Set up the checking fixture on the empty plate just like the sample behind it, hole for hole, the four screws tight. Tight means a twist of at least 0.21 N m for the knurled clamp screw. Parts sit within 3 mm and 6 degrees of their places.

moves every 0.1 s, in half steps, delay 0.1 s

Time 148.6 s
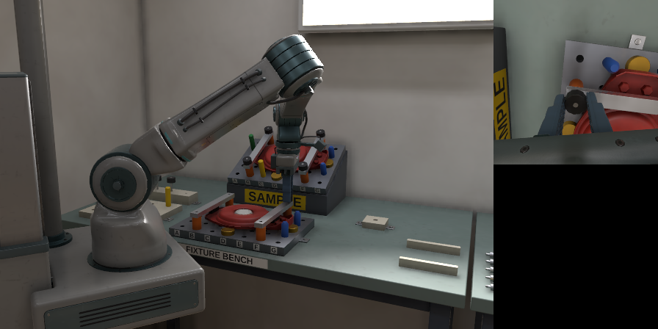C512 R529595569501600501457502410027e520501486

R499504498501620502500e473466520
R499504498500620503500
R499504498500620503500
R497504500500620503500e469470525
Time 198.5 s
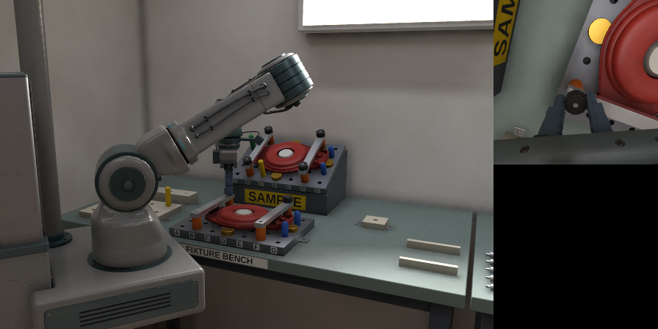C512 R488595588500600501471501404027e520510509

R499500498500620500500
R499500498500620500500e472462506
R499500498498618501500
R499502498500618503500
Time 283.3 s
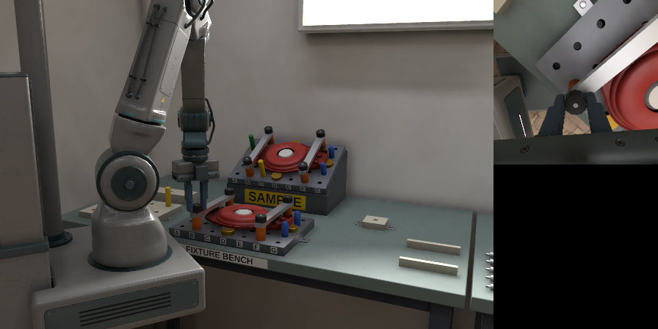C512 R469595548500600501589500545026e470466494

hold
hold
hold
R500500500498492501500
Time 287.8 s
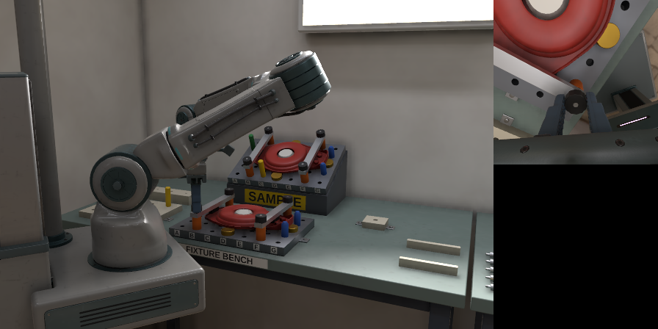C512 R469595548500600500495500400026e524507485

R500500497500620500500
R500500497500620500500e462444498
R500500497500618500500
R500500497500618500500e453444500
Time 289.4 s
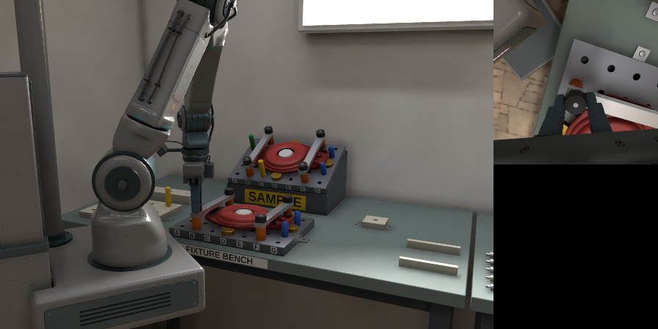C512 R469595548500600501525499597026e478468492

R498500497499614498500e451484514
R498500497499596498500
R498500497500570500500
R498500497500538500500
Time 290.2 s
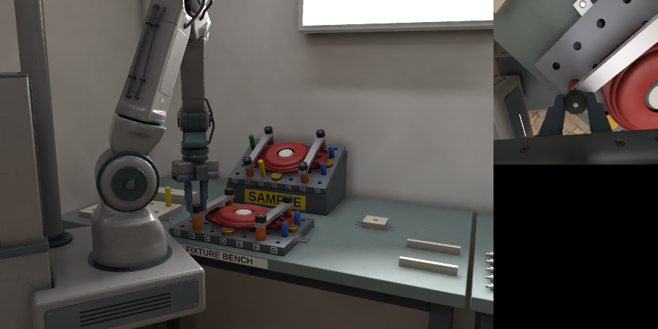C512 R469595548500600500589500545026e469466494

hold
hold
hold
R500500500498474501500
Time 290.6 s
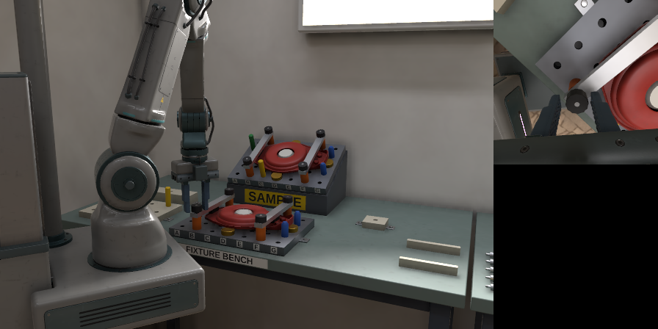C512 R469595548500600501589500545038e469466494

R500500500498430501500
R500500500500396500500
R500500500500384500500
R499500498500382500500e551516488
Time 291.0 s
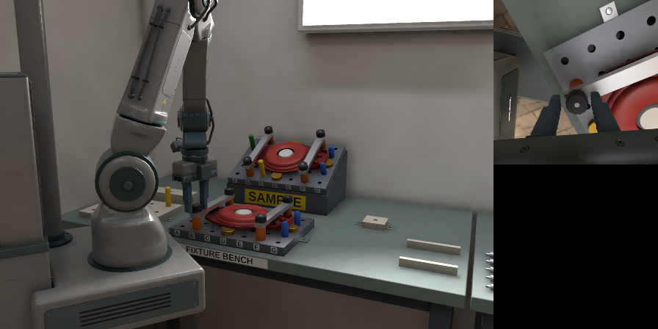C512 R469595548500600500555500583038e474467493

R500500500498382501500
R502500499498382501500
R501500502500382500500e567532483
R500500500501382502500
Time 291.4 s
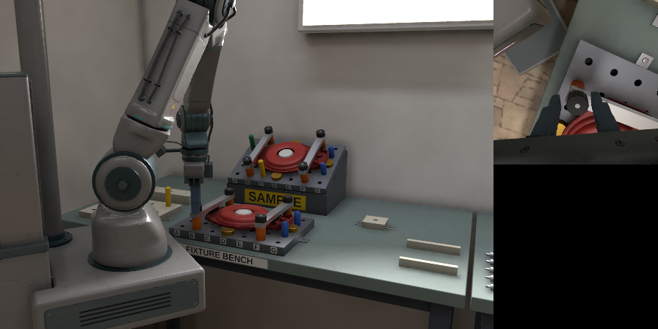C512 R468595548500600500465500594038e487472490

R500500500500382500500
R500500500500382500500e572546490
R498500501500382500500
R503500500498382501500e573556491
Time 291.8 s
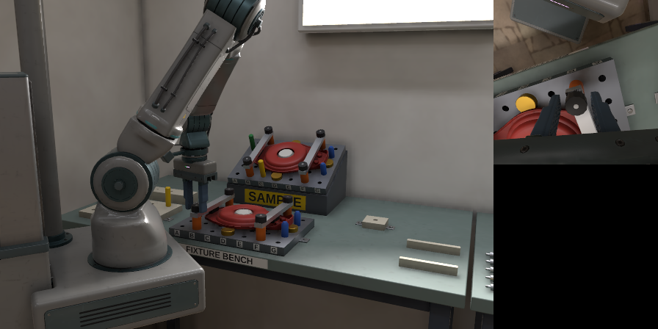C512 R468595548500600500411500546038e501481486

R500500500499382498500
R498500501500382500500e561560495
R500500500500382500500
R502500499500382500500e553562498
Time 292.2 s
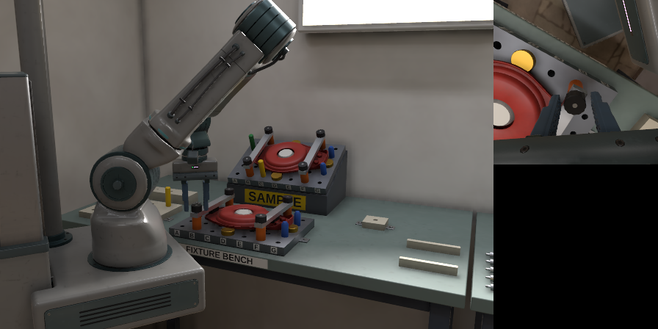C512 R469595548500600500410500456038e514493485

R500500500499382498500
R500500500499382498500e542558504
R500500500500382500500
R500500500498382501500e536558501
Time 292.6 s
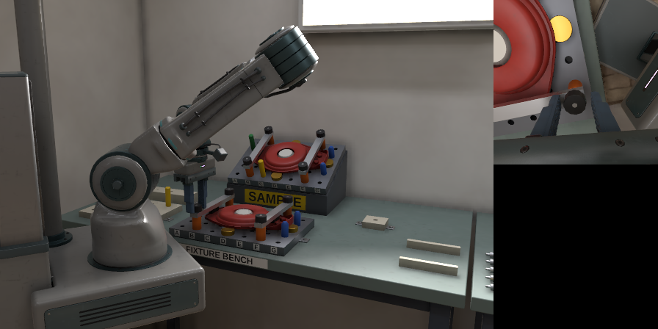C512 R469595548500600500463500407038e523504485

R500500500500380500500
R500500500499380498500e528554507
R500500500499382498500
R500500500500394500500
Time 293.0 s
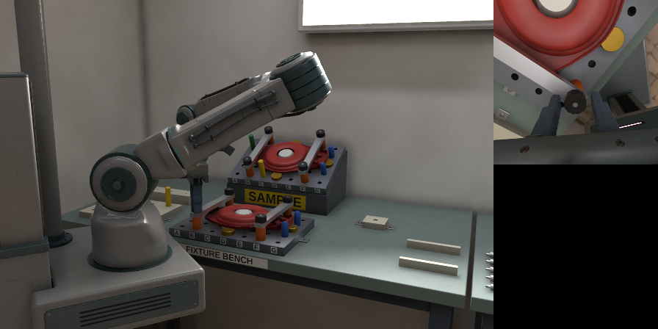C512 R469595547500600500554500416038e529515486

R500500500500416500500e516540505
R502500499500446500500
R500502500500476500500
hold
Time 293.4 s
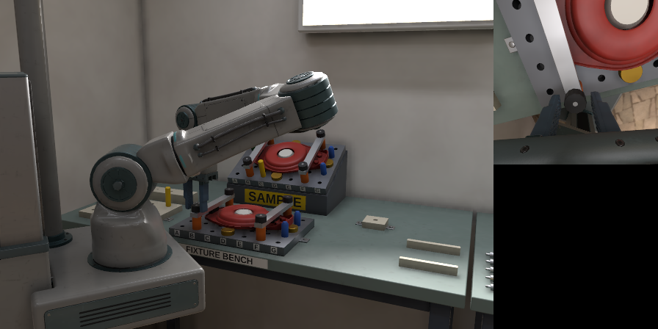C512 R469595548500600500583500445038e531521486

hold
R500500500500500500462
hold
hold
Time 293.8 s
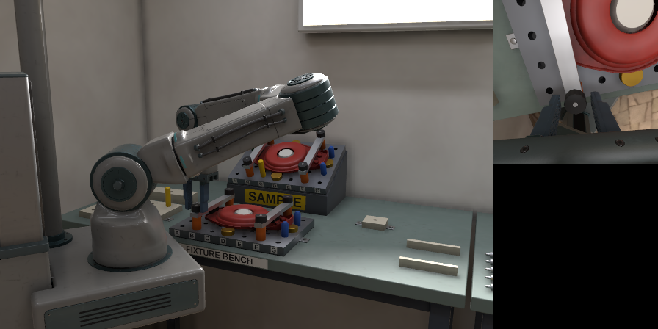C512 R468595547500600500584500445026e531521486

hold
R500498500500526500500
R500498500500570500500
R500500500500604500500e479454495
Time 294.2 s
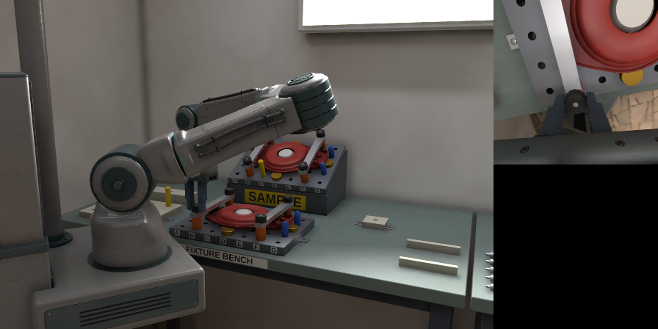C512 R468595548500600500577500436026e530518486

R500500500500616500500
R500500500500618500500e475450496
R502500499500620500500
R502500499500620500500e469448495
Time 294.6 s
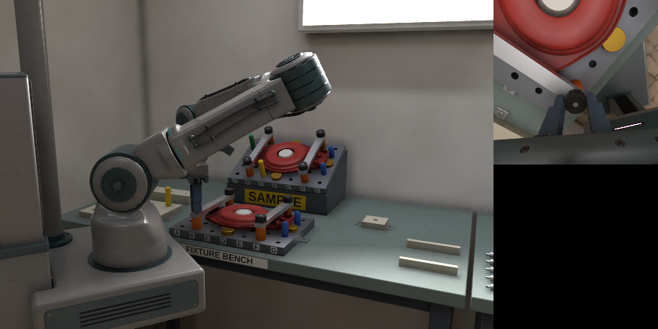C512 R468595548500600500506500400026e524507485

R500500497500618500500
R500500497500618500500e462444498
R500500497500618500500e458444501
R500500497499618498500
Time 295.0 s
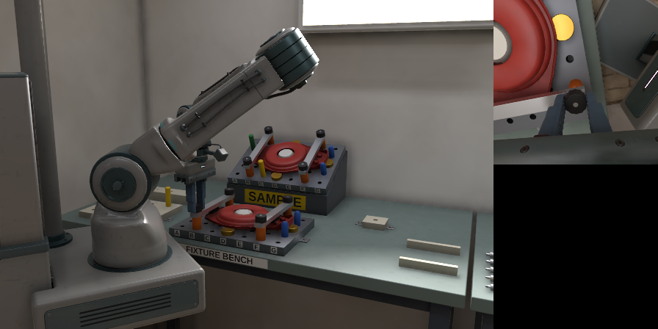C512 R469595548500600500430500429026e517496485

R499500496499618498500e448442503
R499500496499620498500
R499500496500620500500e439444505
R499500496500618500500
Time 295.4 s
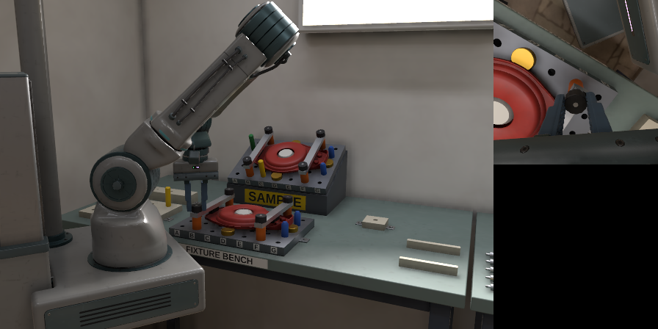C512 R469595548500600500401500515026e506484486

R499500496500618500500e433448510
R498500494499618498500
R496500495499618498500e429456512
R496500495499618498500
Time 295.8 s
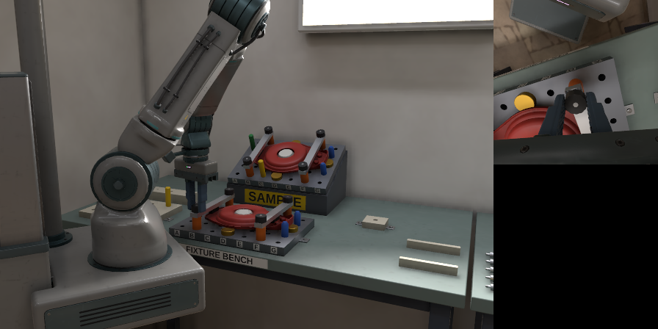C512 R469595548500600501445499584026e492474488

R496500495500620500500
R496500495500620500500e435470516
R496500495500618500500
R496500495498618501500
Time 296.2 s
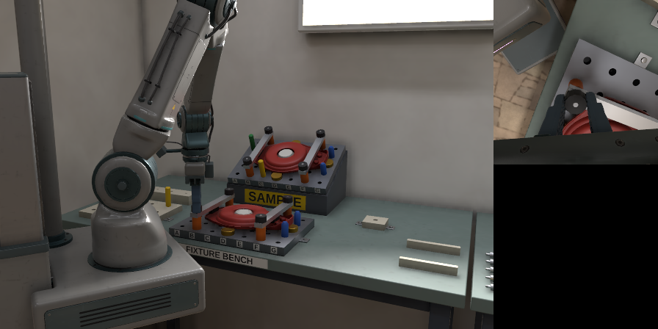C512 R469595548500600501516499599026e478468492

R498500497498618501500e451484514
R498498497500606500500
R498498497500584500500
R498498497500554500500
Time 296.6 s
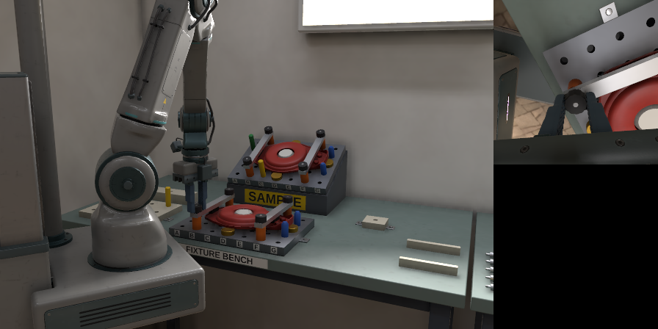C512 R469595548500600501580500560026e470466494

R498498497500524500500
hold
hold
R498498497500498500512
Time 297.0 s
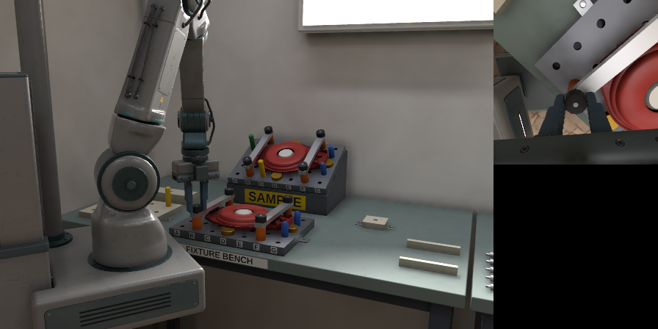C512 R469595548500600501589500545026e468465495

hold
hold
hold
R500502500498492501500
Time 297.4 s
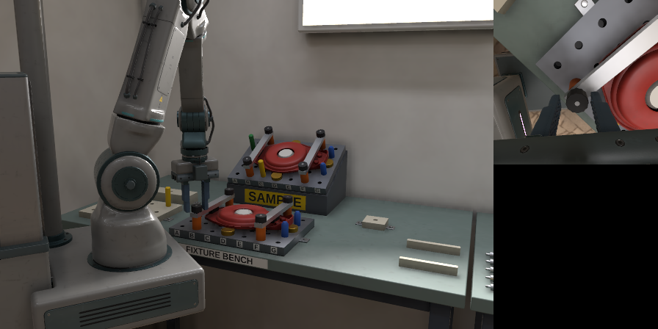C512 R469595547500600501589500545038e468465494

R500500500498454501500e525506497
R500500500500412500500
R500500500500386500500e543512488
R499500498500380500500
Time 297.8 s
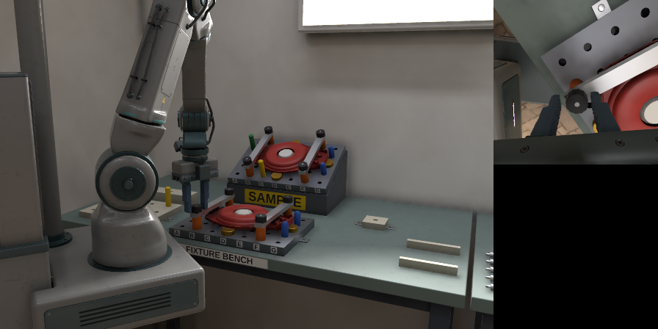C512 R468595547500600500555500583038e474467493

R501500502500382500500e558520485
R500500500500382500500
R500500500500382500500e568530485
R500500500498382501500
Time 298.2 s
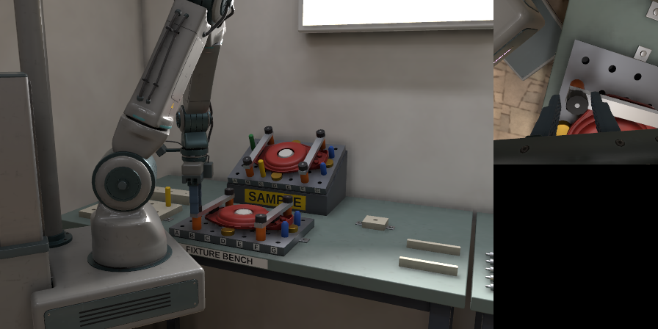C512 R469595547500600500485500599038e486471490

R500500500498382501500e574542486
R501500502500382500500
R500500500500382500500e571548488
R500500500500382500500
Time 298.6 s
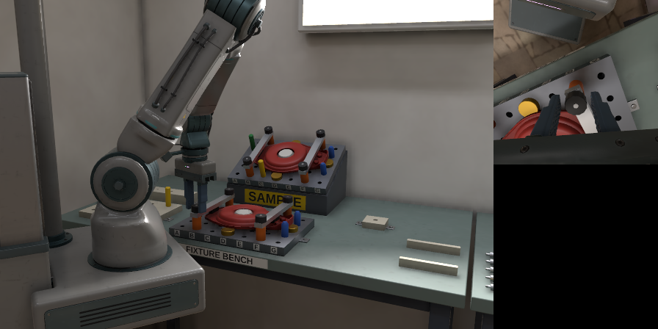C512 R469595548500600500417500555038e500480487

R500500500500382500500e568558492
R500500500500382500500
R500500500500382500500e558560497
R500500500499382498500
